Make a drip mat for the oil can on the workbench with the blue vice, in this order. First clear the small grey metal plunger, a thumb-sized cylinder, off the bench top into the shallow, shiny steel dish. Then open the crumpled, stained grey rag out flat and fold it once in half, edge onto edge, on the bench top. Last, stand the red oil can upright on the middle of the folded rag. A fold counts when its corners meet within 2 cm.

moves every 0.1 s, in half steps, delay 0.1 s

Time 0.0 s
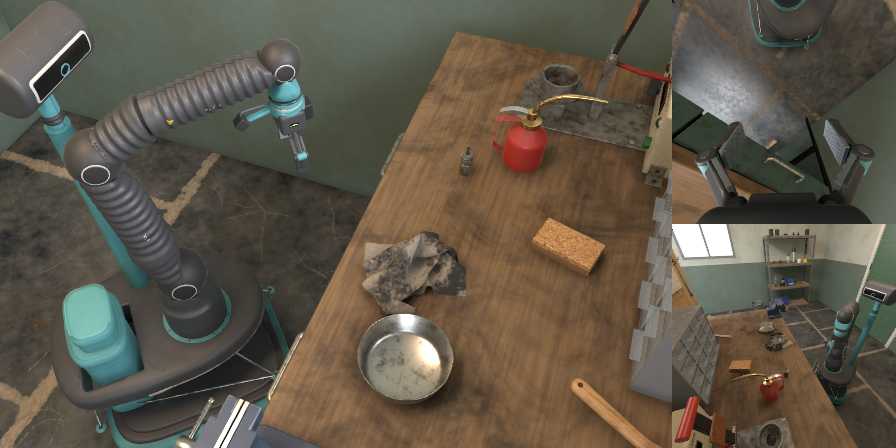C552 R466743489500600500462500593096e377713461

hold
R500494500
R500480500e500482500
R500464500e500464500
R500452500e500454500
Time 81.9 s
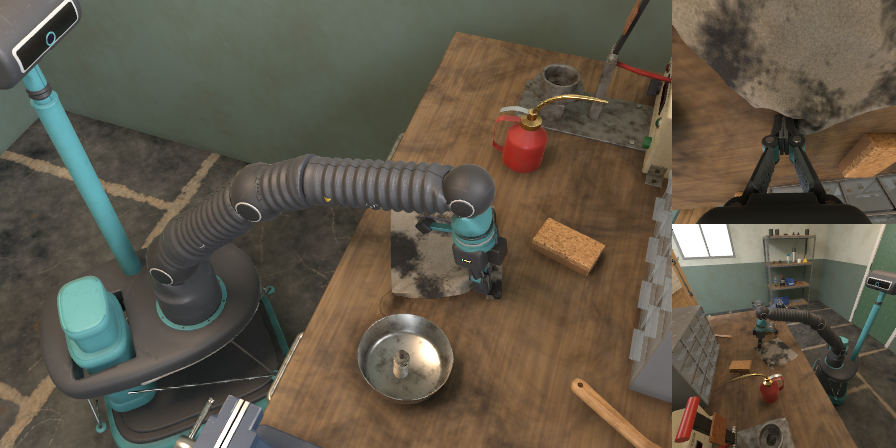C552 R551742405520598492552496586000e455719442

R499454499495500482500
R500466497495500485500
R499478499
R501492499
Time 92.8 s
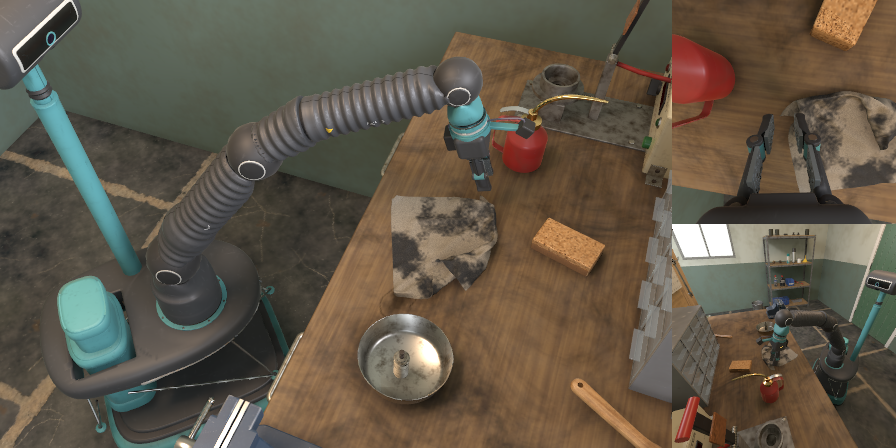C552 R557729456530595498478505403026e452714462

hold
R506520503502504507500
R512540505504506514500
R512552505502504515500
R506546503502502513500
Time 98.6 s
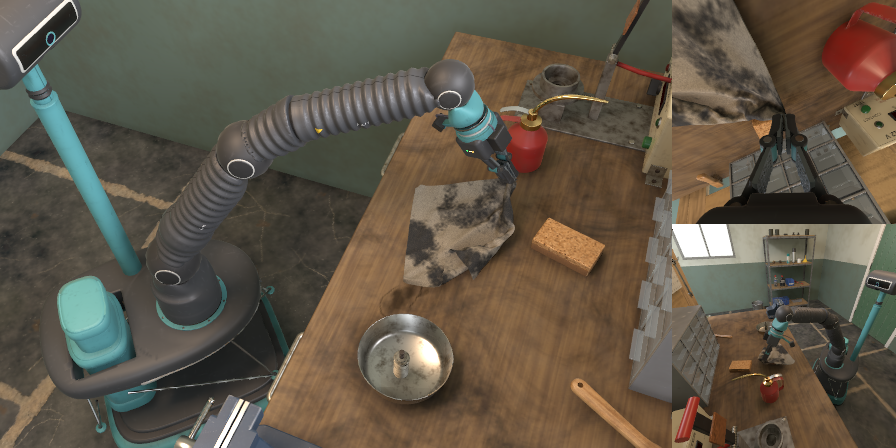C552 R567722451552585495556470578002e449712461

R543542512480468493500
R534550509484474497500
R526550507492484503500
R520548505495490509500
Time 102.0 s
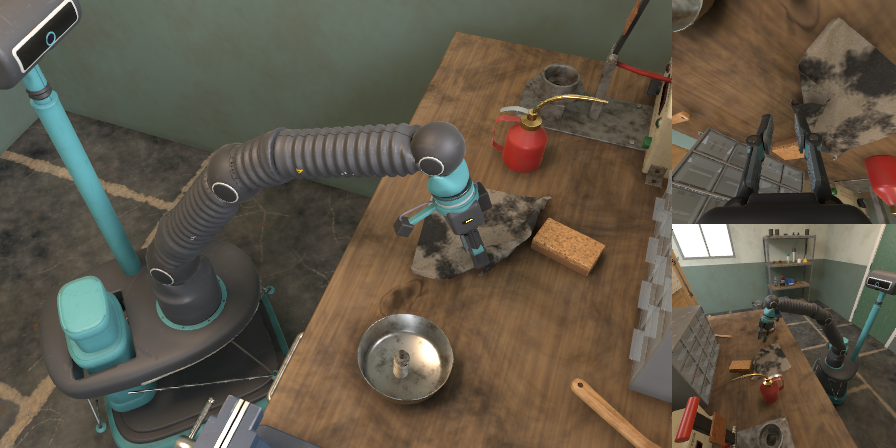C552 R547726411532594489475520595028e446712447

hold
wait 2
R493502520506510505540
R484504542512524511540
R477508565518538516540
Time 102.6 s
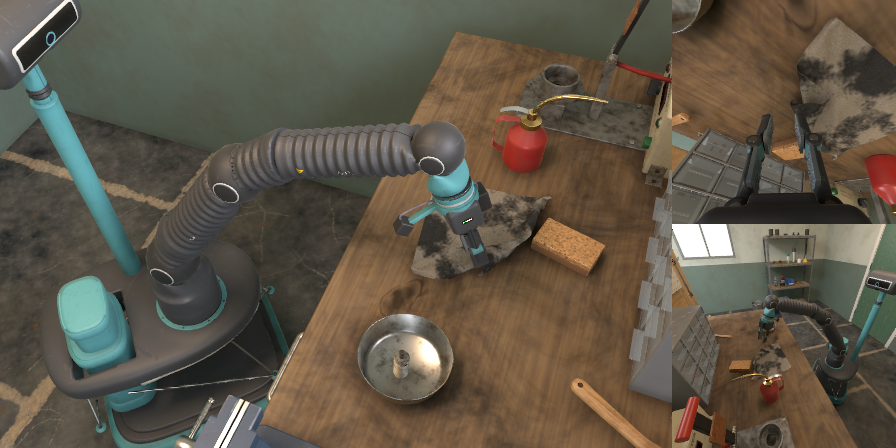C552 R546726412531595490477518596028e446712447

R470514578519546520540
R469524582520548523540
R470534578517544523538
R472546567512536522500
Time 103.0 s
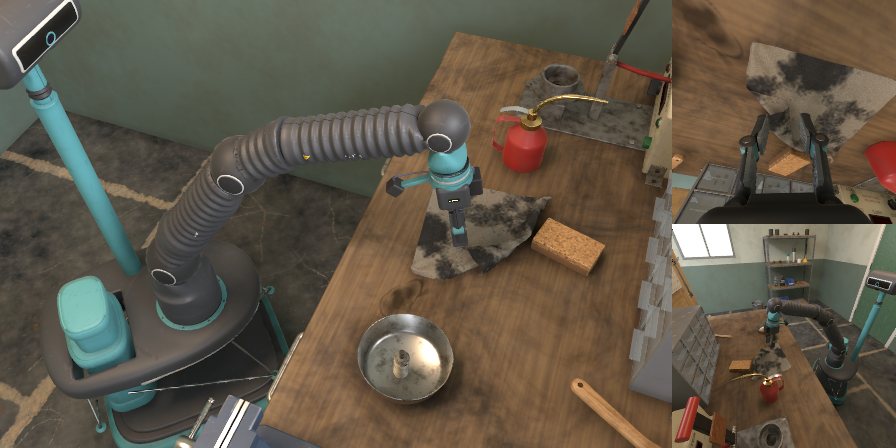C552 R541729428516599495506504600048e446711452

R476554557508528518500
R482550541505520515500
R489540528503512511500
R494534513502506504500
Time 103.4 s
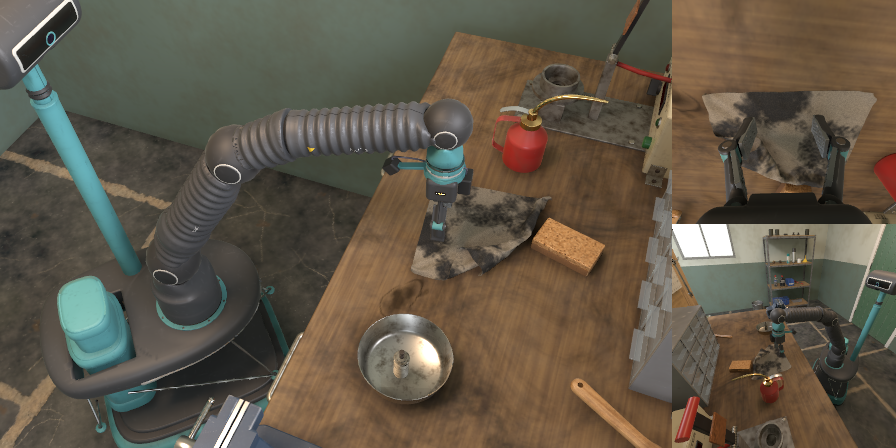C552 R536739440502600499527500596070e444709456

R493526507
R481514507500502500500
R465506512501504501500
R454504515501506501500
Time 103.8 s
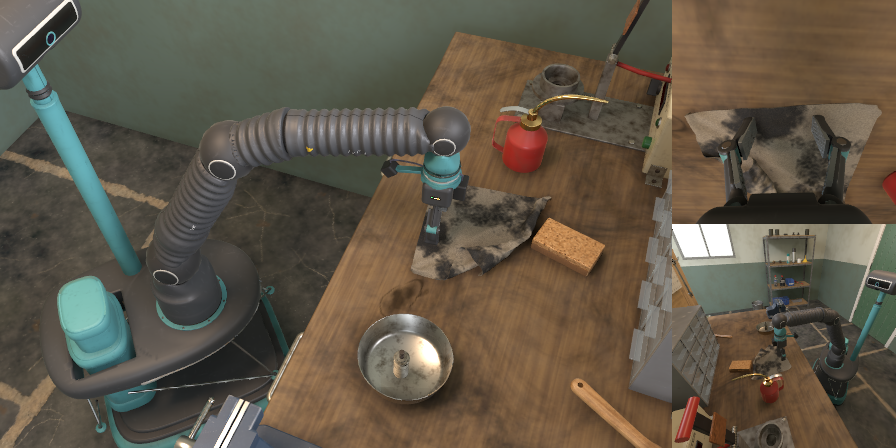C552 R534744442500600500531500595071e441707458

R449504518500506500500
R447504520500506500500
R449504518500508500500
R456504517501506501497
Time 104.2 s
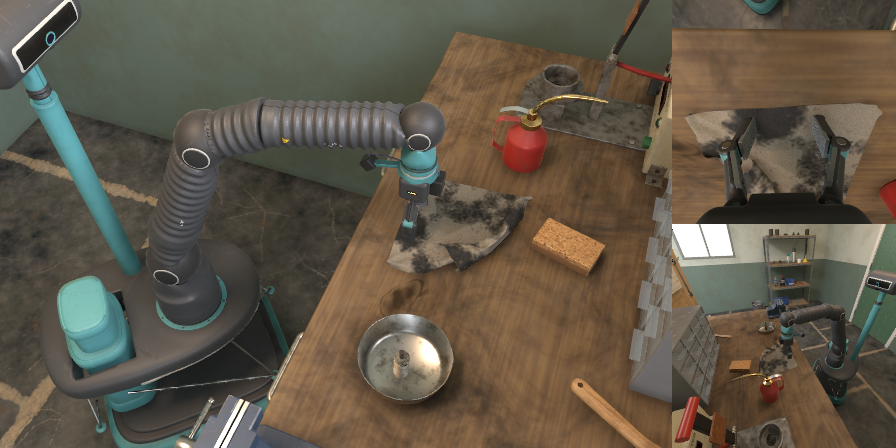C552 R524744446501600500535500594071e429702460

R464504513501504501509
R479504508
hold
R500504500500500500490
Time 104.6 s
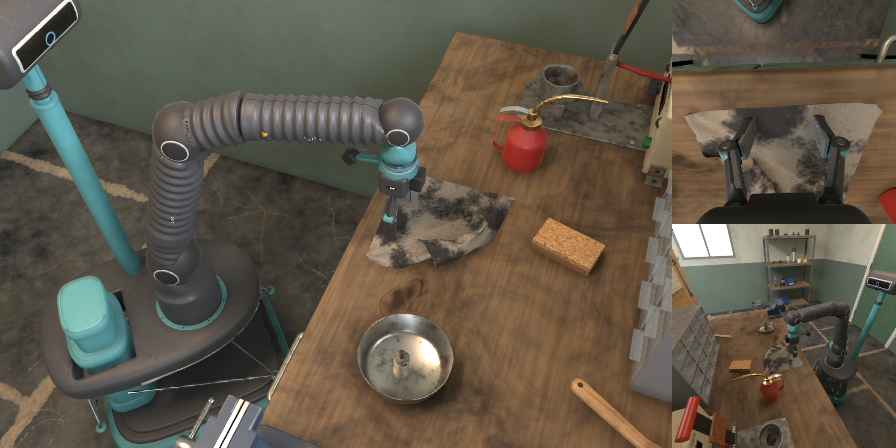C552 R516744448500600500538500593071e422700462

R500504500
hold
hold
hold
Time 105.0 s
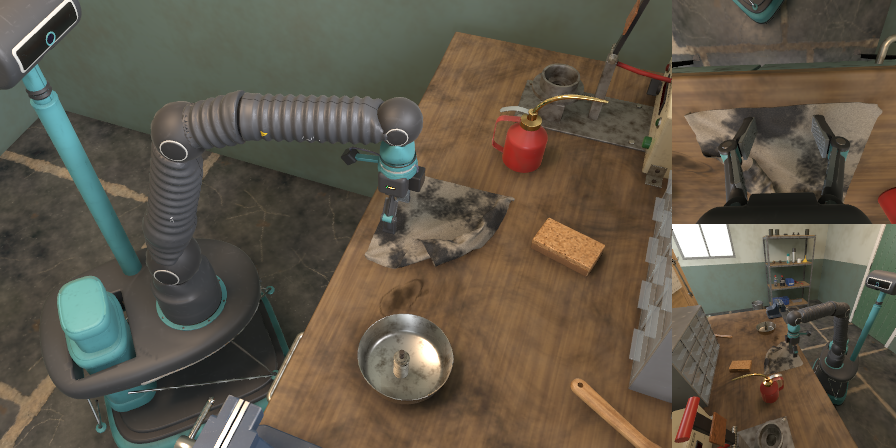C552 R516744448501600500538500592068e421699462

R501508499501500501507
hold
hold
R500508500500500500500
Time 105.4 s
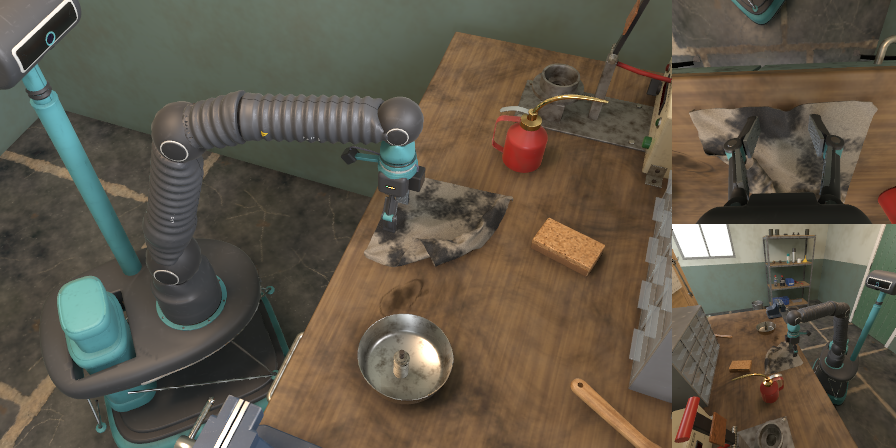C552 R516744448500600500538500592067e422700462

R500504500
R501500501
R504482501
R509460502500498500500
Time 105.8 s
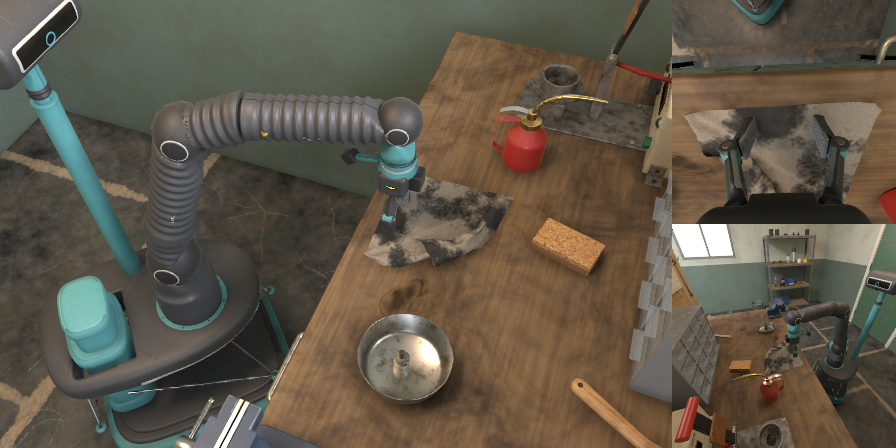C552 R516744448500600500538500592070e422700462

R526444510500492494500
R548440519498484490500
R571446526498474485500
R587456532498468482500
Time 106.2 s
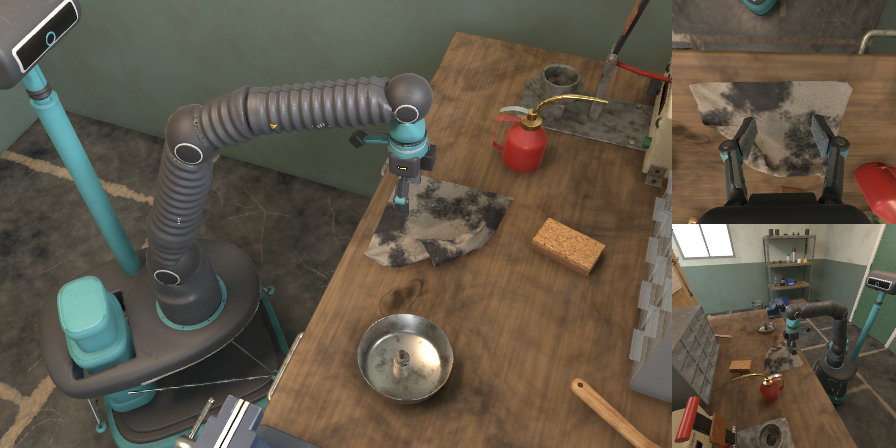C552 R523732451505600499531499595070e427701462

R591464536496466480500
R584468535496468480500
R565474526496476483500
R543482518497484489500
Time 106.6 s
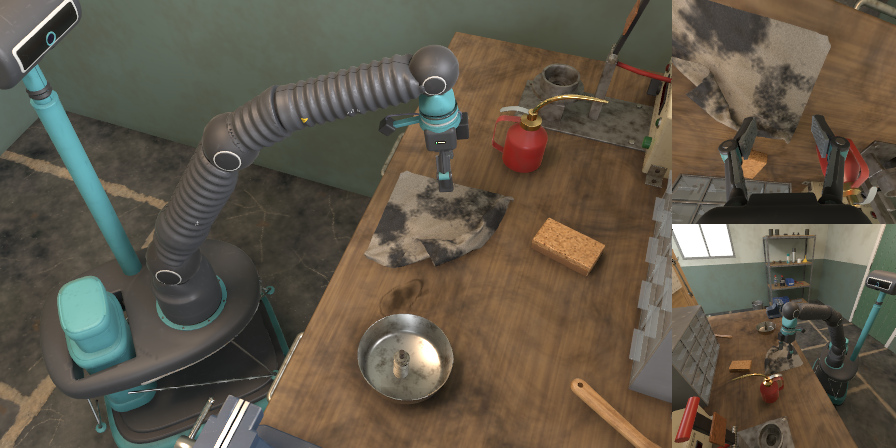C552 R541725458518598499508499600070e442708463

R523492510498490493500
hold
hold
hold
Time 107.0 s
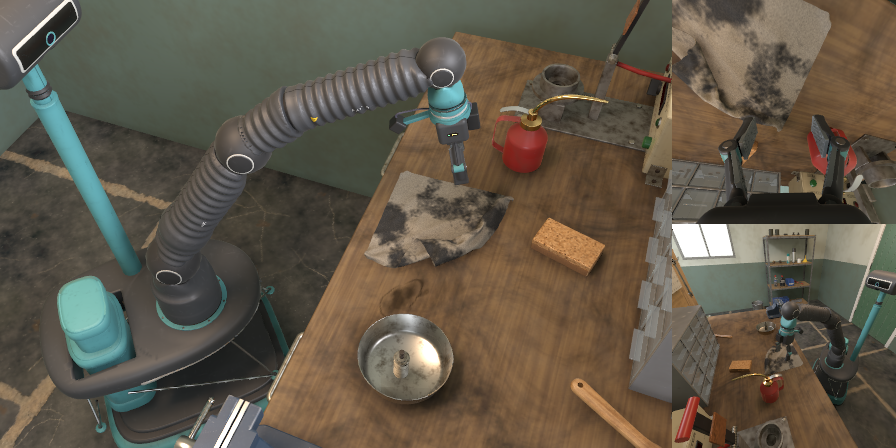C552 R545723460522598499502500600070e447711463

R493502478499494504462
R485504454496486507500
R475508429496478510500
R469510415495472514500
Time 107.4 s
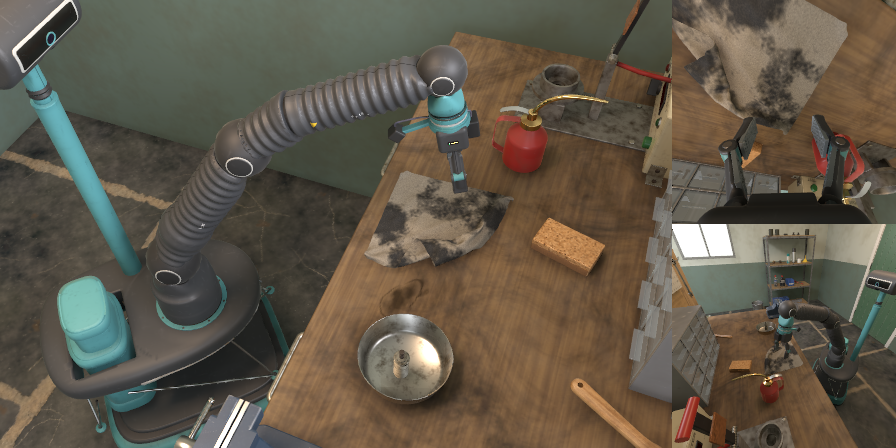C552 R543724453518598499495502600070e447711462

R468512407497468516500
R468514407497468516500
R467512408497470516500
R470510414497472516500
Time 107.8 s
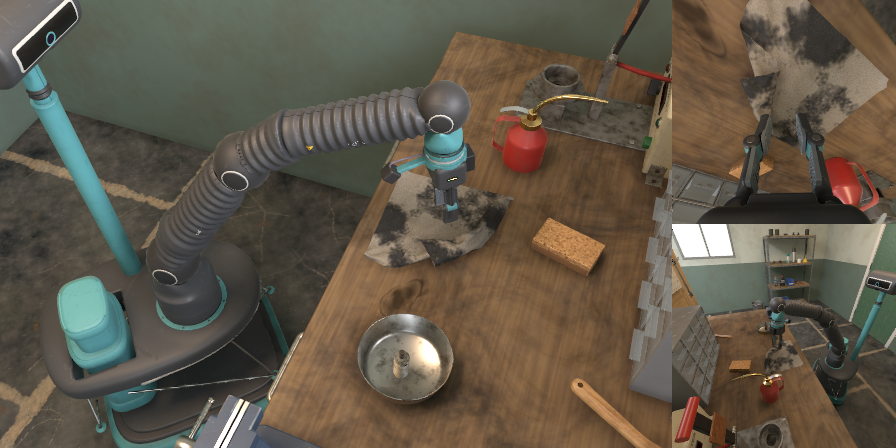C552 R536726434508600500473502596032e447712454

R477508433499476513500
R483506456500484508500
R492504479499492504500
R498502493
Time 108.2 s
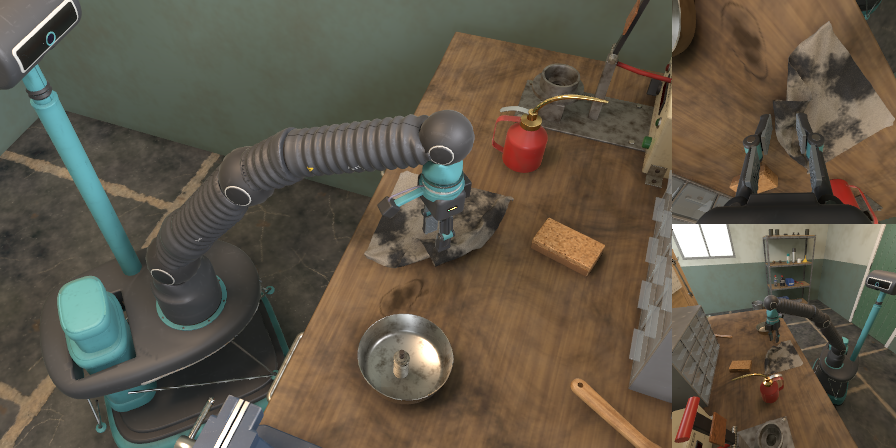C552 R532728421500600501459499591032e450715447

hold
hold
hold
R505514497500502500495
R512530495
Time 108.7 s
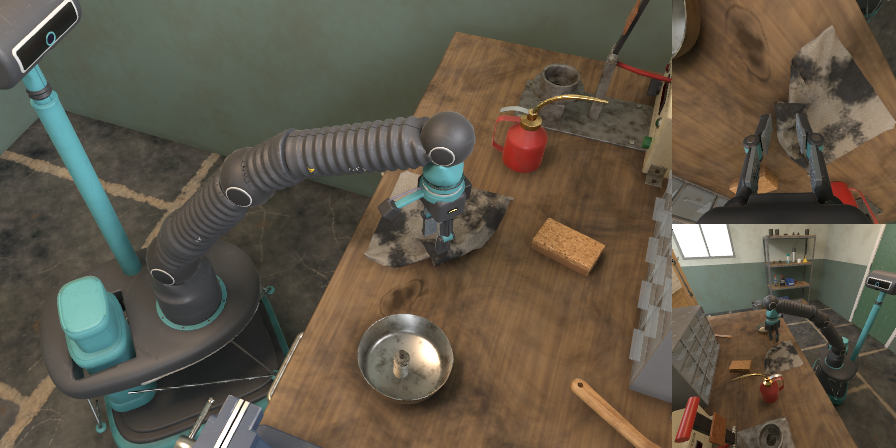C552 R532728421500600500458500591032e450715447

R515542492500502500500
R515542492
R511540494
R507534498500502500500
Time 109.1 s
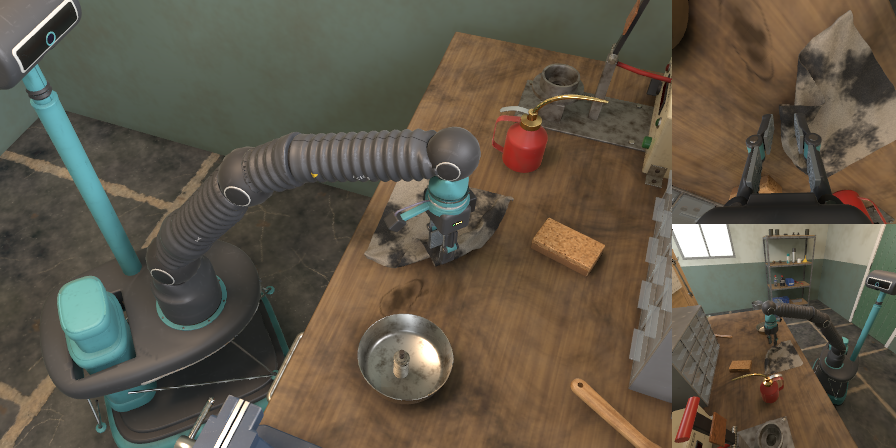C552 R534735420500600500459500591027e450714447

R501528499
R500524500500500500491
R499512504
R498502509500500500483
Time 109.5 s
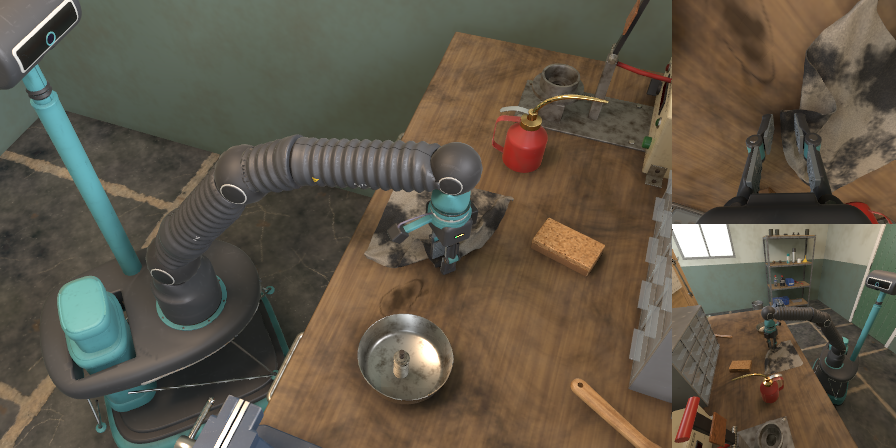C552 R535742419500600500460500592027e448713448

R496502510
R495500509499500499473
R496500510
R496500510500500500500
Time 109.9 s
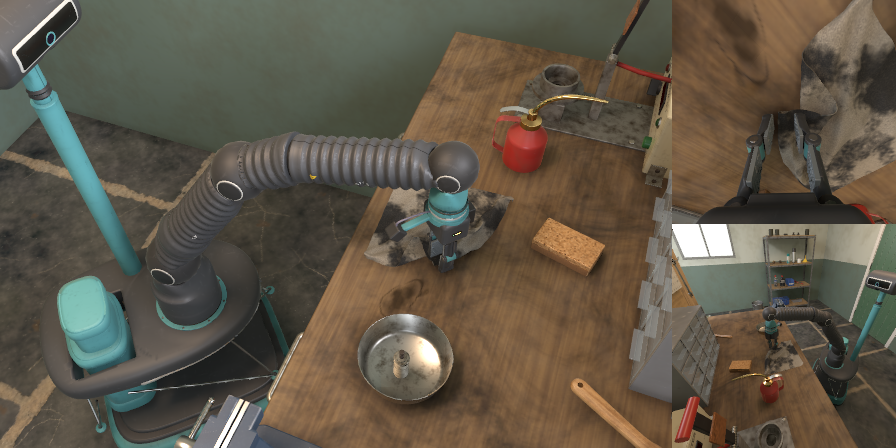C552 R535742421500600500460500592027e446712449

hold
hold
R500502500
hold
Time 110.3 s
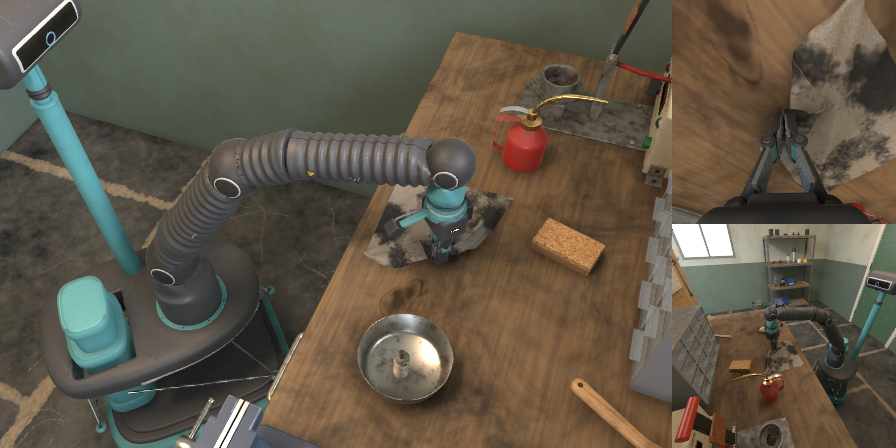C552 R534742422500600500460500592003e446711449

hold
R499484501500508500500
R497468506500516500500
R496454513500528500500
R496452523500538500500
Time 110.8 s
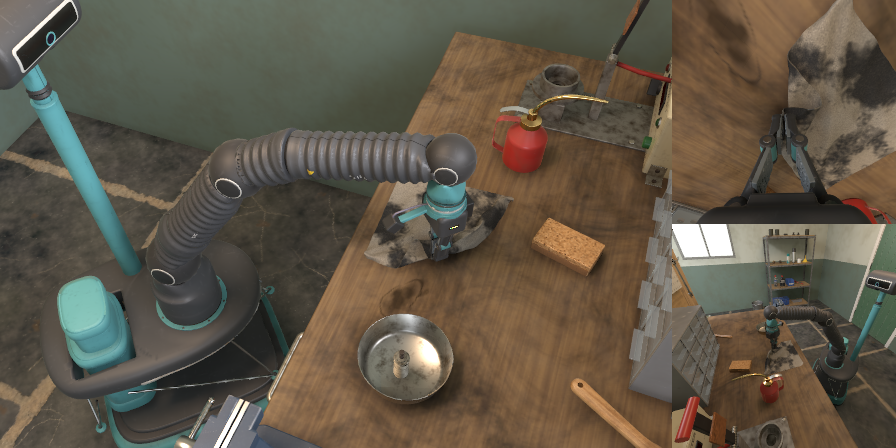C552 R534739423500600500465500594003e446712449

R493456532500546500500
R493464537500548500500
R495474533501538501500
R496484523501526501500
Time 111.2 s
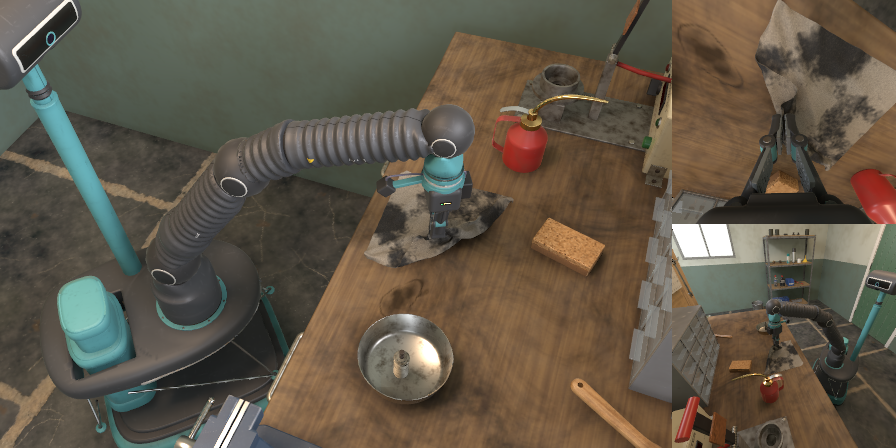C552 R533730429500600499496501600003e448712451

hold
R499498504500504500500
R500500500
hold
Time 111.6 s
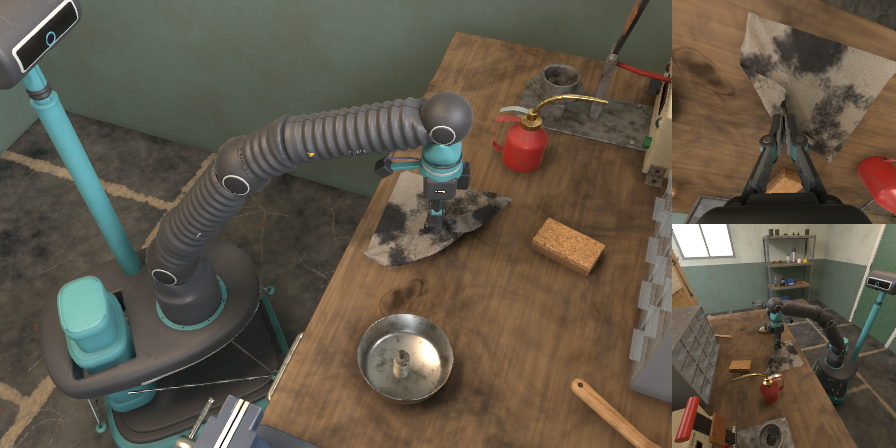C552 R532728432500600500508500600003e448712452

hold
R500514518500516500500
R499528537500530500500
R499538543500534500500
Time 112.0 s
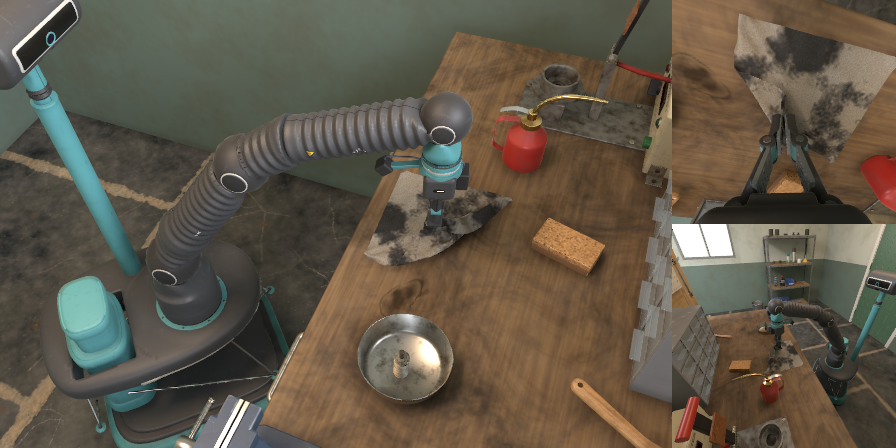C552 R532730434499600500515500599003e447712453

R499542537501532499500
R499542526501524499500
R498534517500516500527
R499520507500508500500
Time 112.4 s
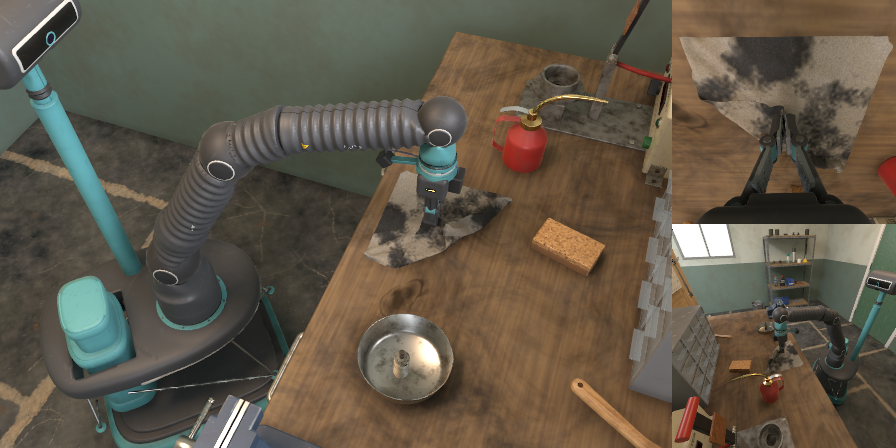C552 R532738441500600500534500594003e441708457

R499506504
R497500500
hold
R497498500
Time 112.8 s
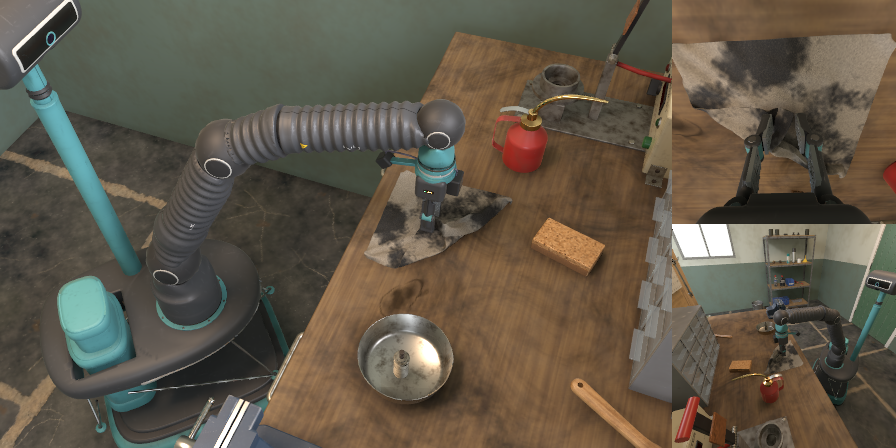C552 R532740442500600500537500593030e440707458

R496496502
R499486501
R501474501
R503462503
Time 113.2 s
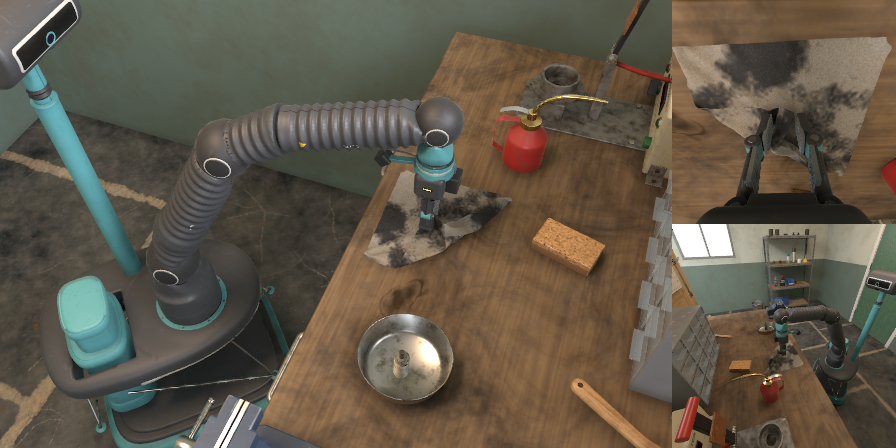C552 R531738442500600500537500593030e440707458

R502456504
R503462503
R501474501
R501488501
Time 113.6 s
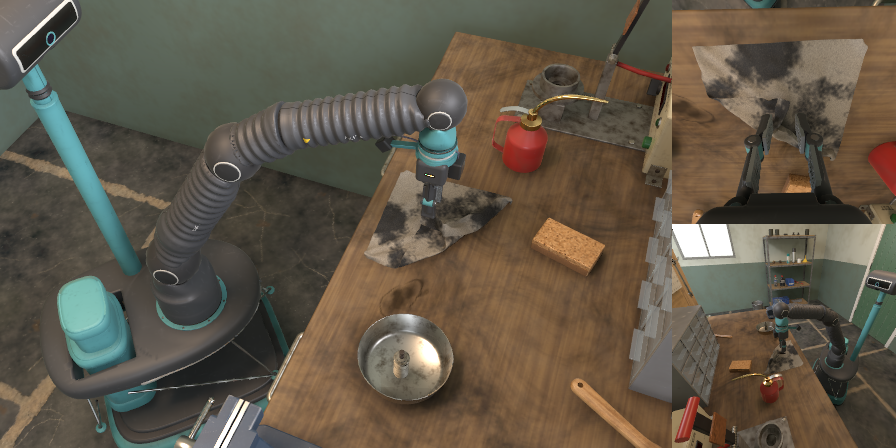C552 R532730443500600500537500593030e444709457

hold
hold
hold
R491516498500518500492
R486532495500534500500
